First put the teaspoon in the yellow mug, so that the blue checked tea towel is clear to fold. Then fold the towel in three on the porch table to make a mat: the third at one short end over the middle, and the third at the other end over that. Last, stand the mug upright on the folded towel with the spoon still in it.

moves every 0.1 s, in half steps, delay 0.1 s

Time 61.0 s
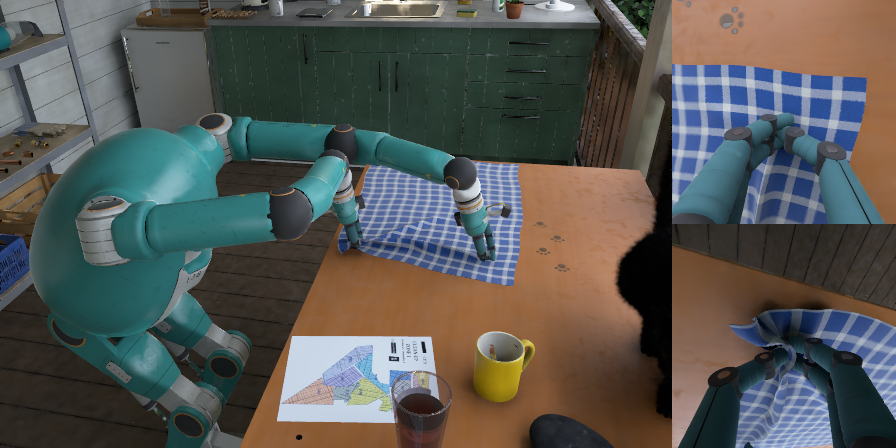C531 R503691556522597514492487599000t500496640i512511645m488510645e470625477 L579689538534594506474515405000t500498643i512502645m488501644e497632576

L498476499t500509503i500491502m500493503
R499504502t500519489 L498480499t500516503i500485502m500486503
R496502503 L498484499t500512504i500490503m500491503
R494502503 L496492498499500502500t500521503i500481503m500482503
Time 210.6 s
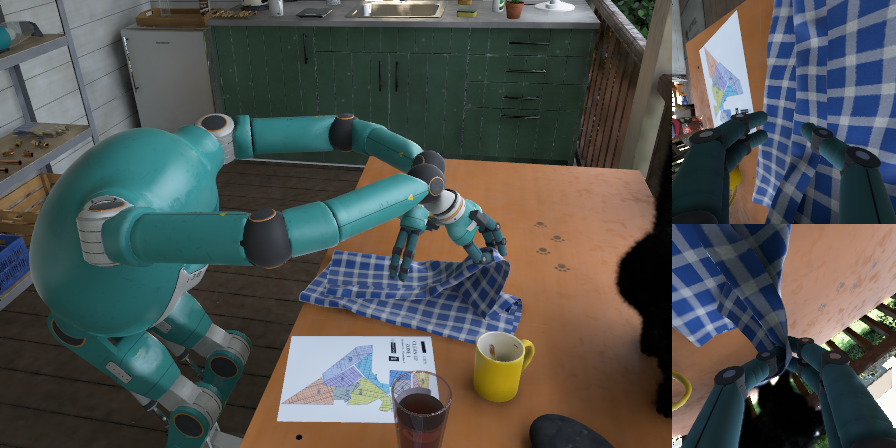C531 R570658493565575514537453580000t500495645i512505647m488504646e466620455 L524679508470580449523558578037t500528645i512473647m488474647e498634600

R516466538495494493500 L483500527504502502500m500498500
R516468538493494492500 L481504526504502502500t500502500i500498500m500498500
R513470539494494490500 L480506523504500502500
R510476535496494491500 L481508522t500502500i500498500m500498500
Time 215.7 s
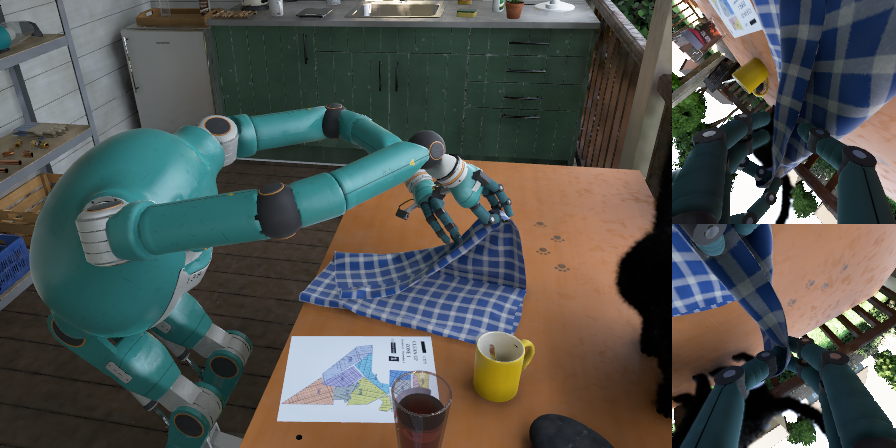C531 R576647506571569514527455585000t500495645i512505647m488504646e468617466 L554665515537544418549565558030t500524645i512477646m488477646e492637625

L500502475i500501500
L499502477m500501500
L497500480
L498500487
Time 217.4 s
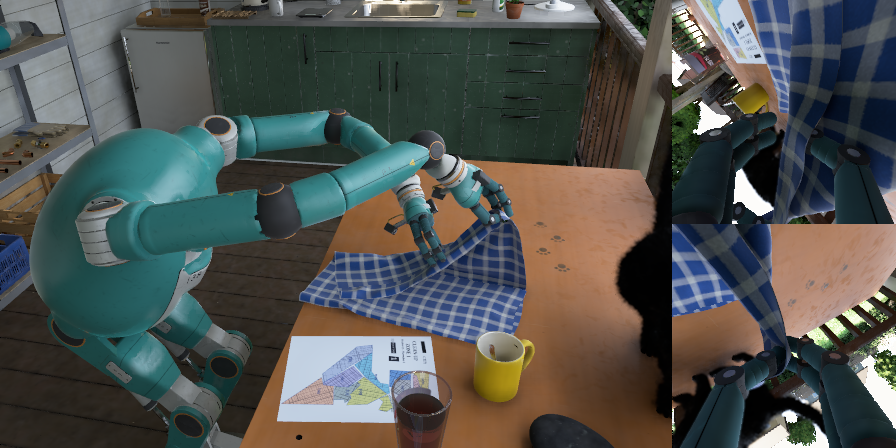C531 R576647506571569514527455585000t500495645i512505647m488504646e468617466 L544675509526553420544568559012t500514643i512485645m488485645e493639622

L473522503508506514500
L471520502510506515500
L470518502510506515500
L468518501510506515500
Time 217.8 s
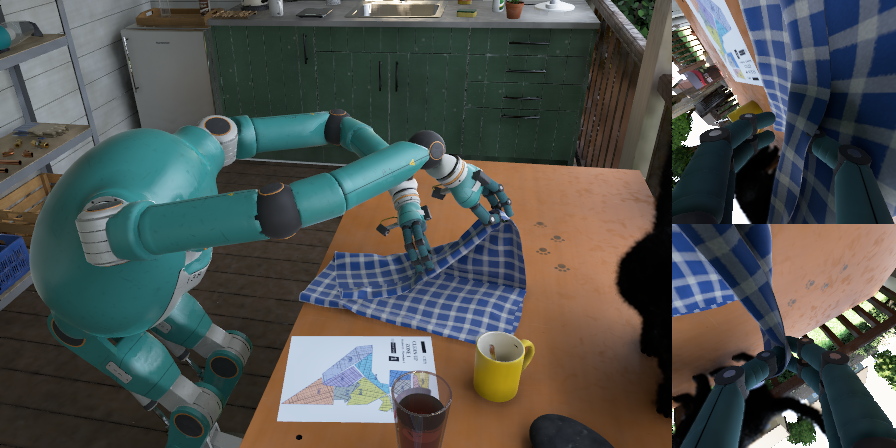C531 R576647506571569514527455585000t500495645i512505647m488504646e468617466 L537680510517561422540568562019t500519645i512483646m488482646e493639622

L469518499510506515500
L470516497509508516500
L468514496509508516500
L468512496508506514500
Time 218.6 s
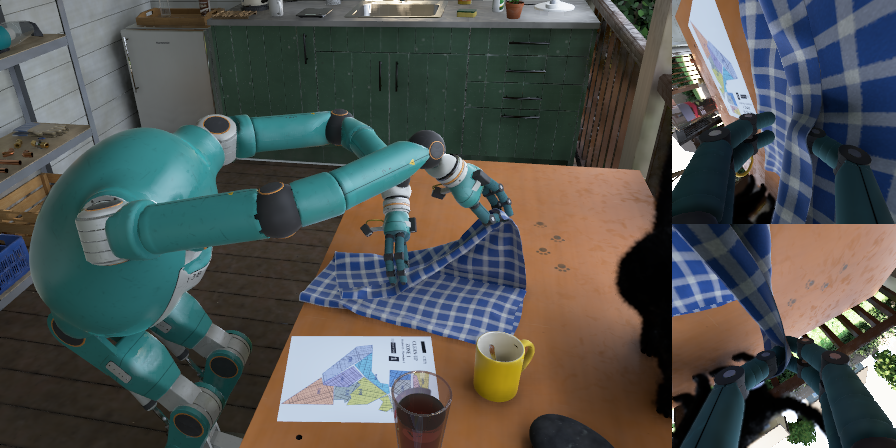C531 R576647506571569514527455585000t500495645i512505647m488504646e468617466 L523686509497572430531567567020t500519645i512482646m488482646e494638617

L494500499501502503500
L497500501
hold
hold
hold
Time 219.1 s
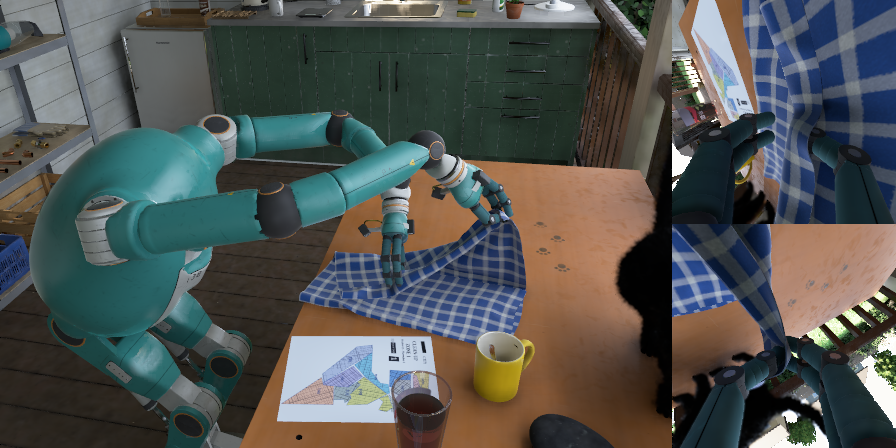C531 R576647506571569514527455585000t500495645i512505647m488504646e468617466 L523686509496572431531567567020t500519645i512482646m488482646e495638617

L497500501502500501500
L491500500503500504500t500499500
L485502499502500505500
L480502498503500506500
L477504501504500509500t500496499i500502500m500502500
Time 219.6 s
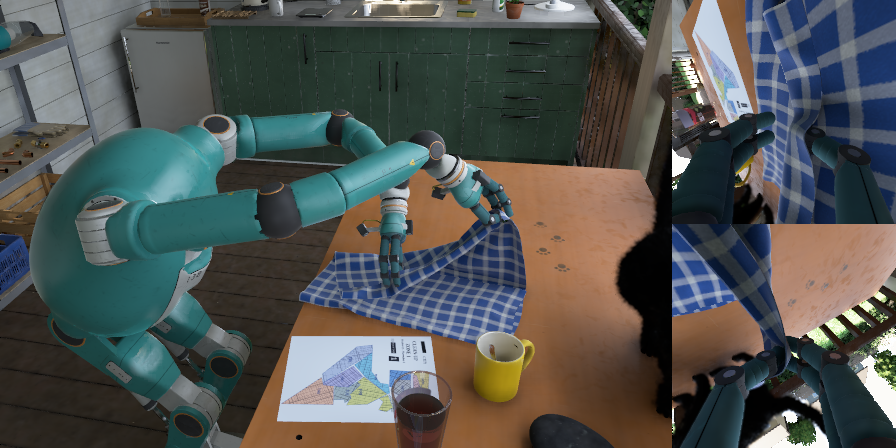C531 R576647506571569514527455585000t500495645i512505647m488504646e468617466 L520686509493573432529567568019t500518645i512482646m488482646e495638617

L473502499504500509500t500499500i500499500m500499500
L473504499504500509500t500497499i500502499m500502499
L473502499504500509500t500501500i500499500m500499500
L470502500501500510500i500501501m500501501
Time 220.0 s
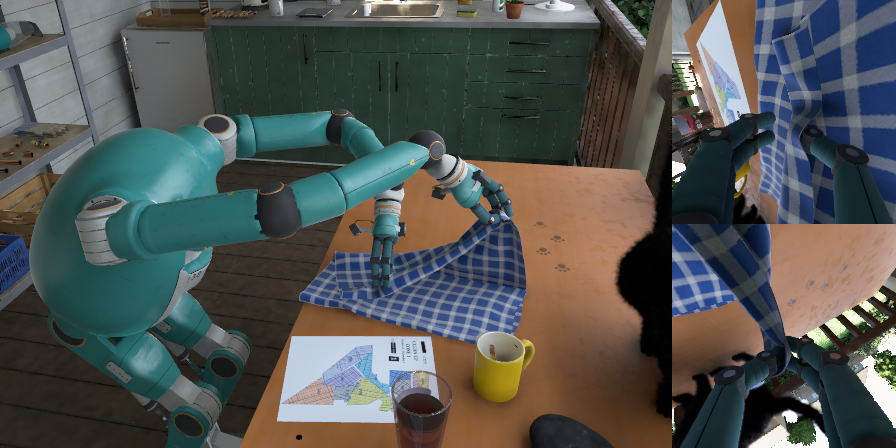C531 R576647506571569514527455585000t500495645i512505647m488504646e468617466 L515687509489574434524566571016t500516645i512483646m488483646e495637617

L470502500501498510500t500501501i500501501m500501501
L473504499503498511500t500496499i500502499m500502499
L473502499503498511500t500499501i500501500m500502500
L474502497501498510500t500497499i500504499m500504499
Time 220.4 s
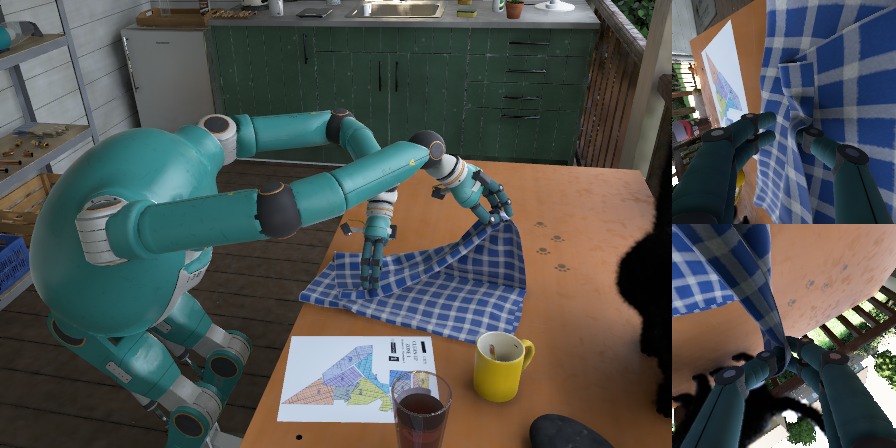C531 R576647506571569514527455585000t500495645i512505647m488504646e468617466 L508687508484574435518567572014t500515645i512484646m488484646e495637617

L478500499501498507500t500501501i500499501m500499501
L482500499502498505500i500500501m500499500
L489500499
L494500499501500503500t500501500
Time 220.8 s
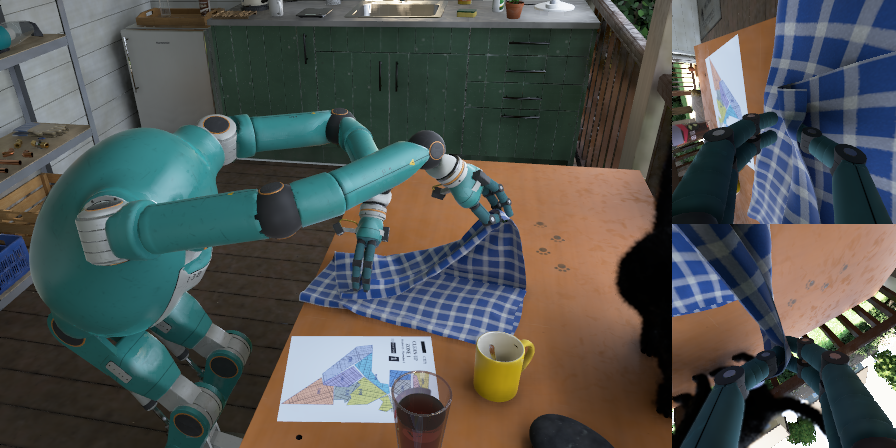C531 R576647506571569514527455585000t500495645i512505647m488504646e468617466 L504688508481574436514567573014t500516646i512485647m488485646e495637617

hold
hold
Li500500499
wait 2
Lt500498500i500501500m500501500
Lt500490496i500508498m500507498
L501502498t500498499i500501500m500501500
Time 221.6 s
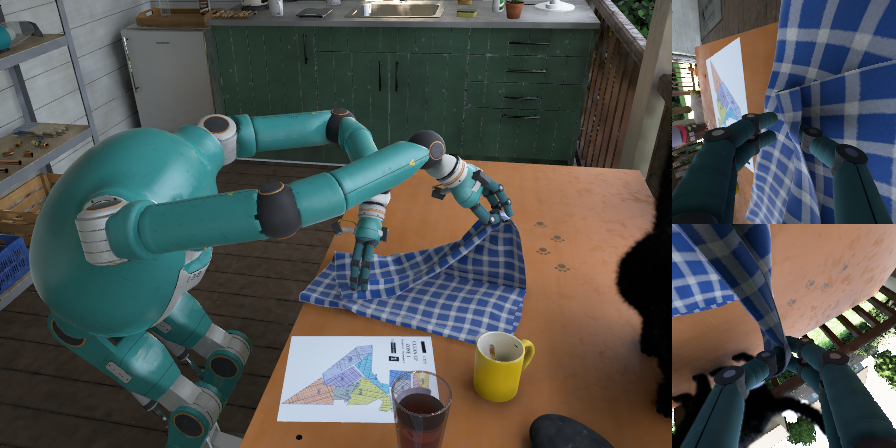C531 R576647506571569514527455585000t500495645i512505647m488504646e468617466 L503688508481574436513567573013t500515645i512485646m488485646e495637617

Lt500489495i500508497m500509497
Lt500502502i500500501m500500501
L501502503t500499500i500502500m500502500
L500502504t500492497i500507498m500507498
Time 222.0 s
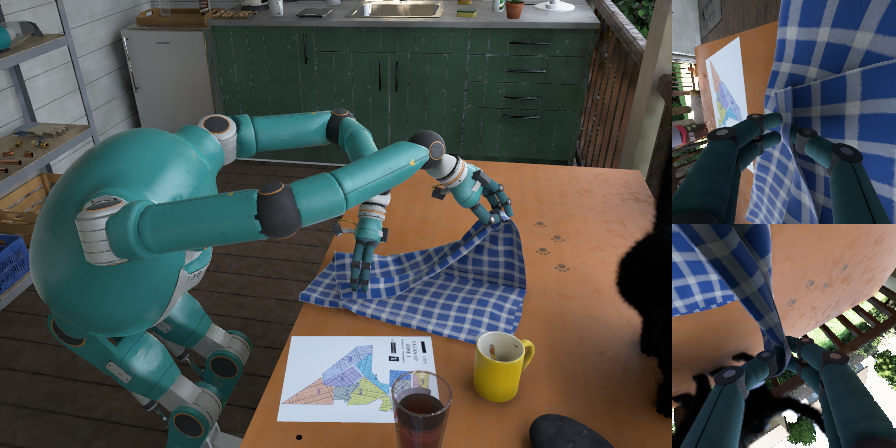C531 R576647506571569514527455585000t500495645i512505647m488504646e468617466 L503688508481574436513567573002t500509643i512490645m488490645e495637617

L500504504t500499502i500503501m500502501
L500504504m500502501
L501502503t500506503i500502502m500501502
L501500503i500504501m500503501
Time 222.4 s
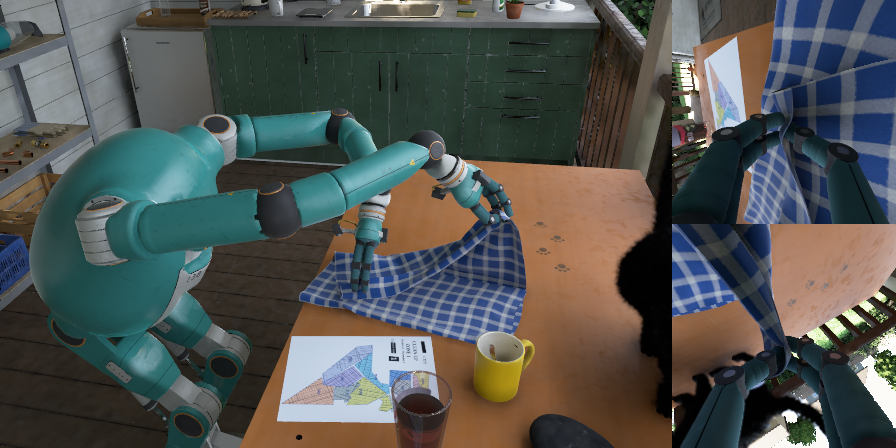C531 R576647506571569514527455585000t500495645i512505647m488504646e468617466 L503689509481574436513567573000t500508645i512493646m488492646e494638618

Li500505500m500504500
Li500506500m500505500
Lm500505500
Lt500488495i500509496m500508497
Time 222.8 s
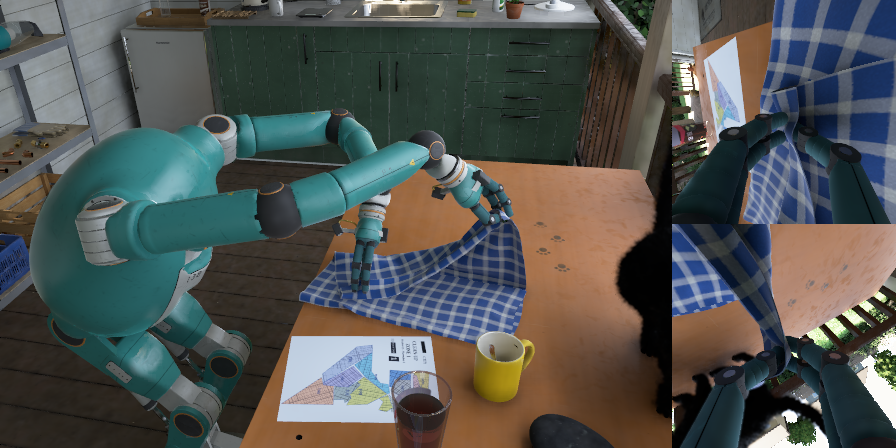C531 R576647506571569514527455585000t500495645i512505647m488504646e468617466 L503689509481574436513567573000t500512646i512497647m488496647e494638618

Lt500476488i500517490m500516491
Lt500468480i500524484m500521486
Lt500470481i500523485
hold
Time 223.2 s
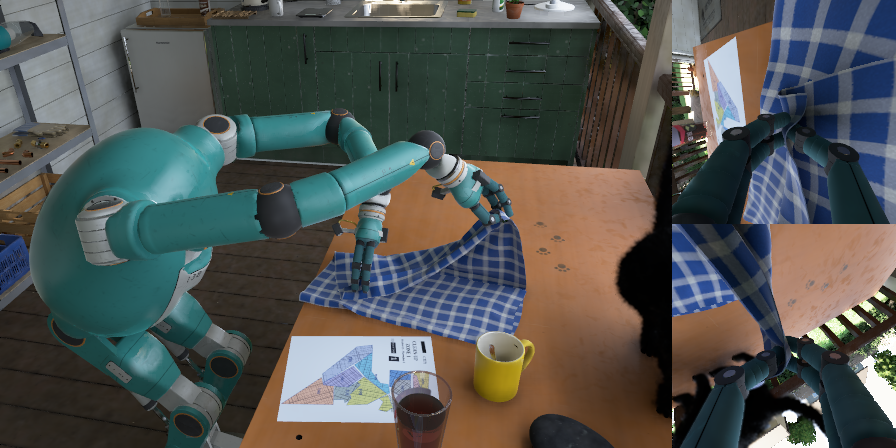C531 R576647506571569514527455585000t500495645i512505647m488504646e468617466 L503689509481574436513567573000t500508645i512499646m488501645e494638618

Lm500519488
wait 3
L499494502504500497500
R502500501 L500488504507502495500
R502500501497498501500 L499476511513504493500
R504502502 L499468515518504492500
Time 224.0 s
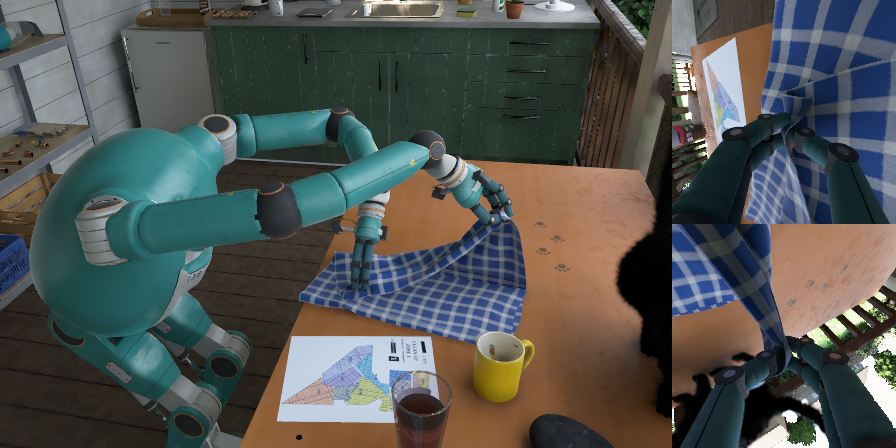C531 R576647506571569514527455585000t500495645i512505647m488504646e468617467 L503687510482577439516564576000t500508645i512499646m488501645e495634617

R505502503498498499500 L497458521522504489500
R505502503 L495454525525504488500
R505502503499500497500 L495450529524506490500
R507504504 L496450532524506490500t500472482
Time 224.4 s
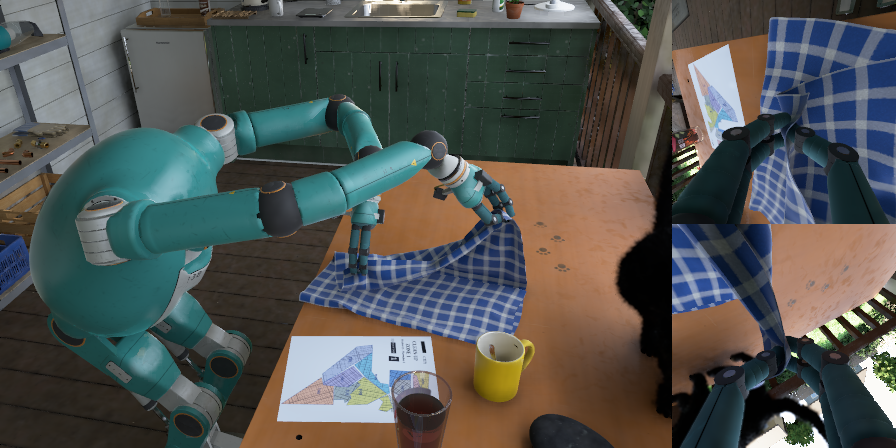C531 R577647507571569514526456586000t500495645i512505647m488504646e468617469 L503678515487587453523549584000t500508644i512499646m488501645e495624616

R507504504501500498500 L494450536524506490500
R507502504502498496500 L494452536521506491500
R507502504500500496500 L493454537521506491500
R507502504500500496500 L494454540523506492500
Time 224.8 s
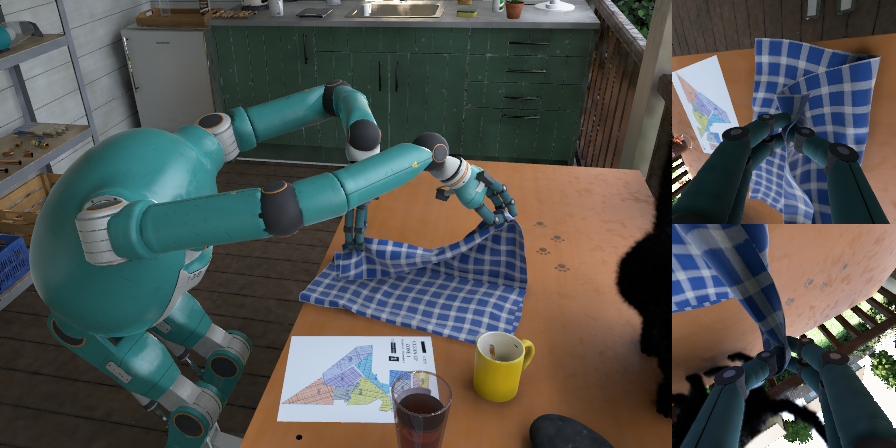C531 R578648508572567515524455586000t500495645i512505647m488504646e469618470 L502667523492594468529533590000t500508644i512499646m488501645e493615615

R507502504500500496500 L495456543522504494500
R506502501500500496500 L495458543522504494500
R506502501500500496500 L494460545522506494500
R506502501502500496500 L496462545522506494500e487464502
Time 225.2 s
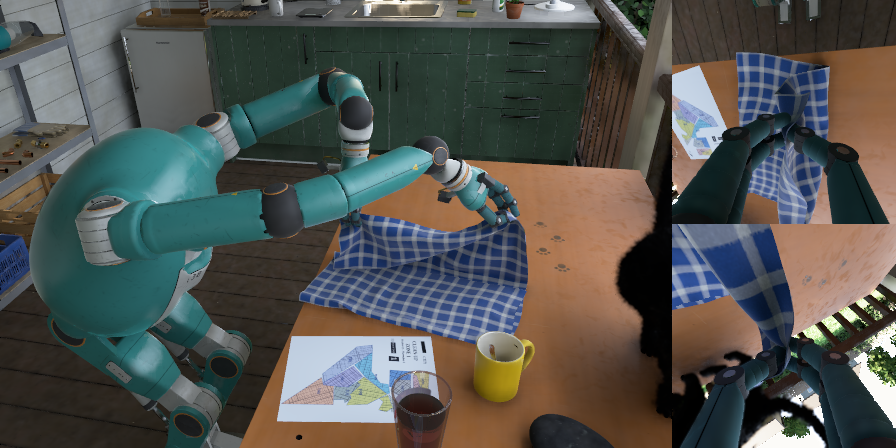C531 R580648509574565515523454586000t500495645i512505647m488504646e469619470 L501657533496599484534516593000t500508644i512499646m488501645e491607616

R505502503502500496500 L495468543519504494500
R504502502 L494472536516502495500
R504502500499500497500 L495480525513502498500
L499486515510502499500
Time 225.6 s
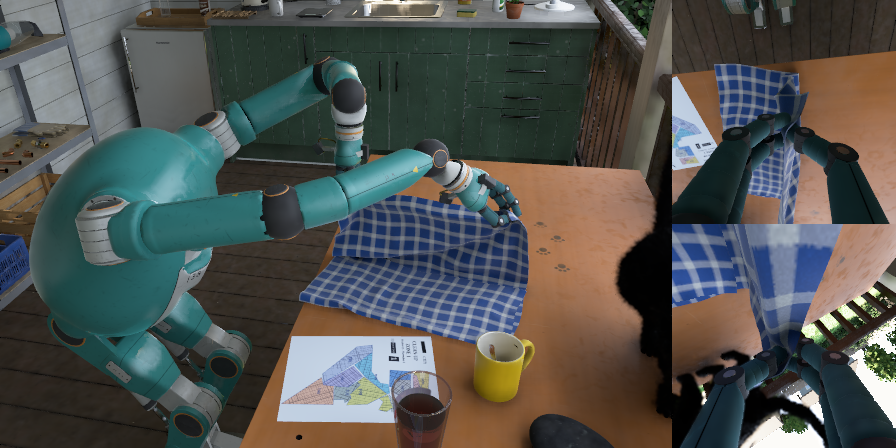C531 R581649509576563515522453586000t500495645i512505647m488504646e469620471 L500650542500600497537503593000t500507644i512499646m488501645e489602617

hold
hold
hold
hold
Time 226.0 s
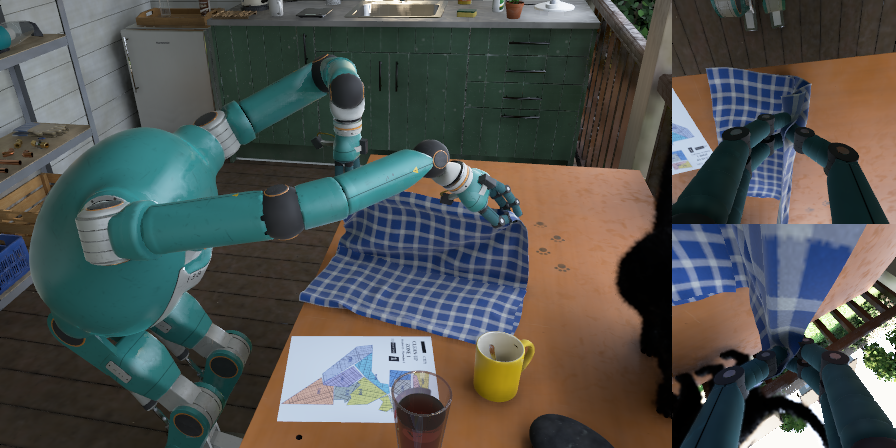C531 R581649509576563515522453586000t500495645i512505647m488504646e469620471 L500649543500600500537500593000t500507644i512499646m488500645e489602616

hold
hold
hold
hold
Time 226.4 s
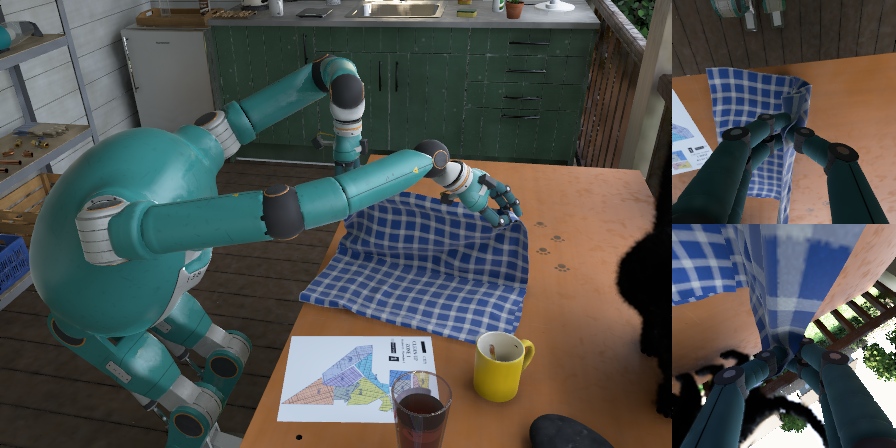C531 R581649509576563515522453586000t500495645i512505647m488504646e469620471 L500649543500600500537500593000t500507644i512499646m488500645e489602616

hold
hold
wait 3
R502502501501500498500 L502498505
R504502502499500497500 L504494514
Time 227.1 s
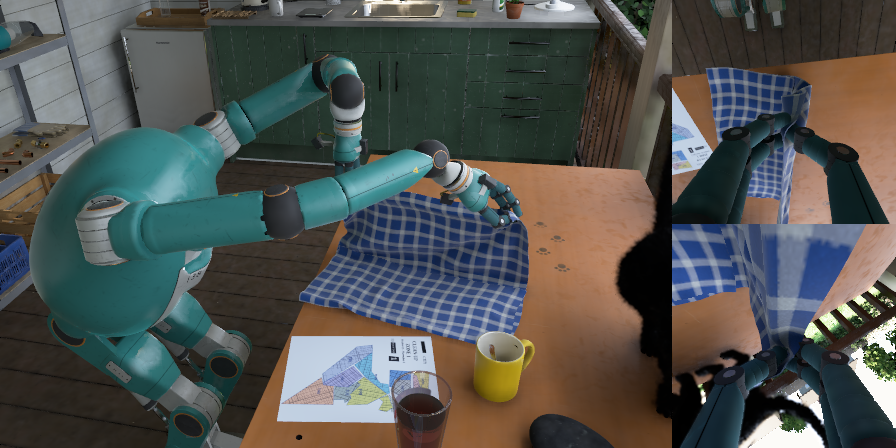C531 R581649509576563515522453585000t500495645i512505647m488504646e469620470 L500649544500600500537500593000t500507644i512499646m488500645e489602617

R507502504497500496500 L507490520503502499500
R508502507497502496500 L510488524505502498500
R507508504497502496500 L510490524508502498500
R505510498 L506494515508502498500
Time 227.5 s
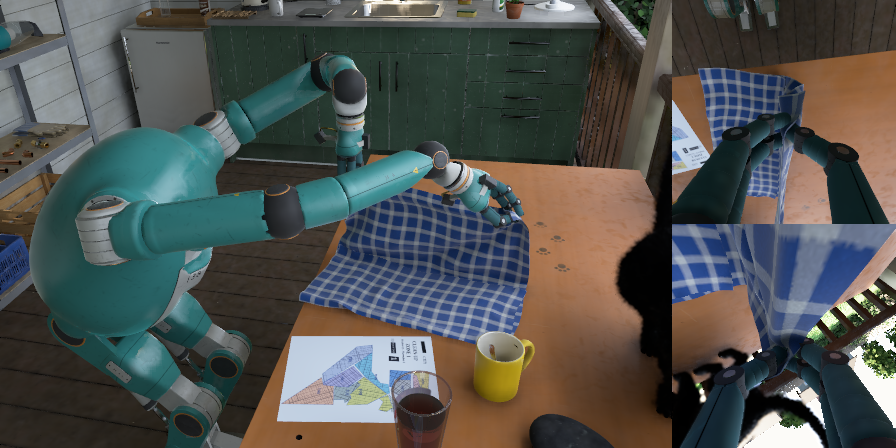C531 R583649510578561514521454586000t500495645i512504647m488504646e469621472 L502647548501600504539496592000t500507644i512499646m488500645e488601619

R503516490496500500500 L498504499508500498500
R502520483494502503500 L491514484511500497500
R499526477493502505500 L487522470511500497500
R497526473494500506500 L483528461511500497500
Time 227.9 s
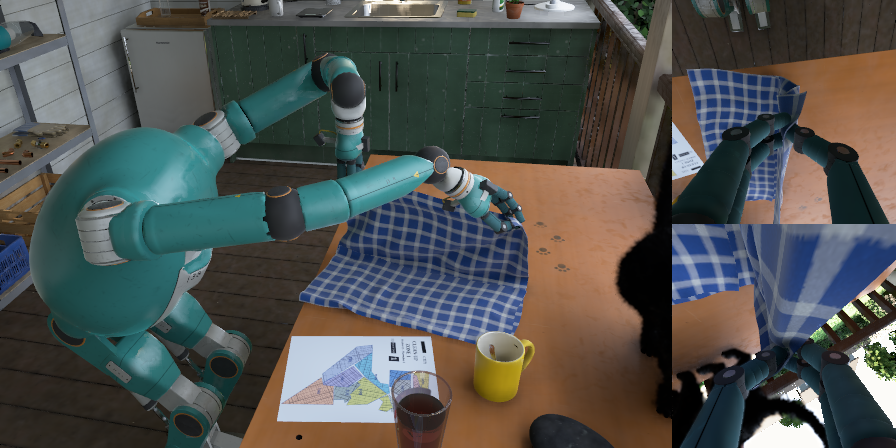C531 R582654507577563511523457587000t500495645i512504647m488504646e469622472 L501649546503599511539489592000t500507644i512499646m488500645e489601613

R495528468493500508500e498502487 L481532460510500499500e508490448
R494528469493500508500 L480534462510500499500e503482449
R493528471495500509500 L482536463508500498500e504490447
R492530468495500509500 L482538463508500498500
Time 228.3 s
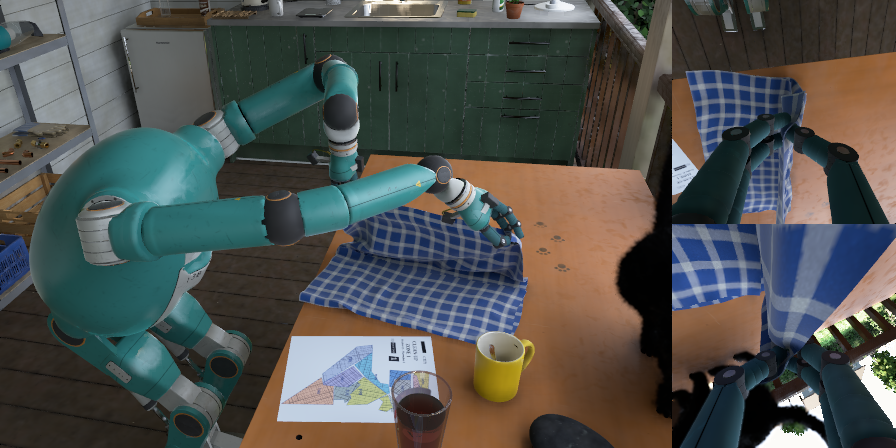C531 R581660502572568508525462589000t500495645i512504647m488504646e469623469 L497656538504598518538482591000t500507644i512499646m488500645e491599602

R493532467495500509500 L482538463508500498500
R492532468495500509500 L483538465508500498500
R492532468497500510500 L483538465508500498500t500473483
R491532467497500510500 L481540464507500499500
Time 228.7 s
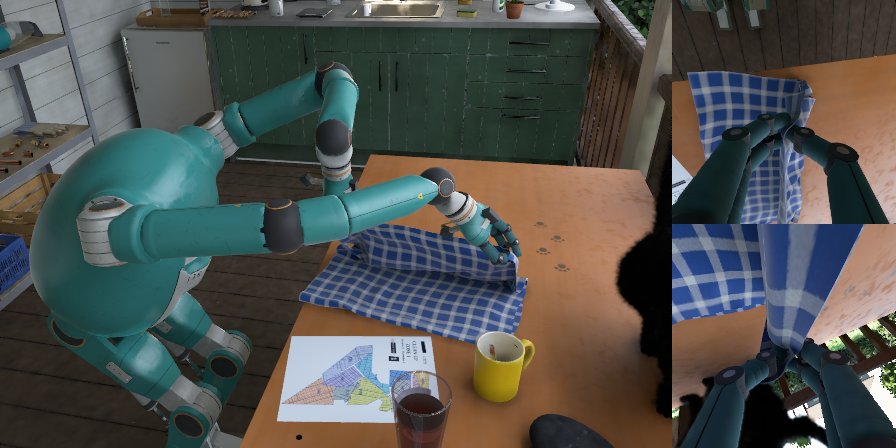C531 R578666495567574506528467590000t500495645i512504647m488504646e469625466 L494664530506597524538476589000t500507644i512499646m488500645e492601590

R491532466497500510500 L481540464505500498500
R491532466497500510500 L483538465505500498500
R491530470498500508500 L483534468505500498500
R493526476498500508500 L485530473
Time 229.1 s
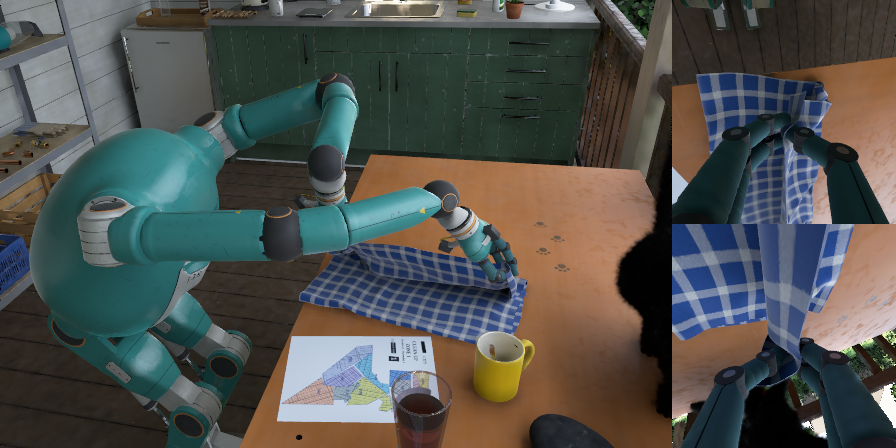C531 R576673489562578505530470591000t500495645i512504647m488504646e469628463 L491672523507596529538471588000t500507644i512499646m488500645e493605579

R496518482499500506500 L489522483503500499500
R498510487 L492514489
R499506490 L495508493
hold
